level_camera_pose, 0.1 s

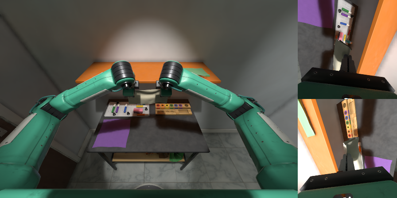R 78 346 440, 0 81 59, 0 59 -81, 2. L -92 347 440, 0 81 58, 0 -58 81, 2. Base. Head 0 43. Camera 771, 0 68 73, 100 0 0
R519587360500581559500559419002 L477587360500581558500442581002 B500500500 E500500

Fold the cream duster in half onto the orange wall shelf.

R519576362500578562500562422001 L477576362500579562500438579000 E501500
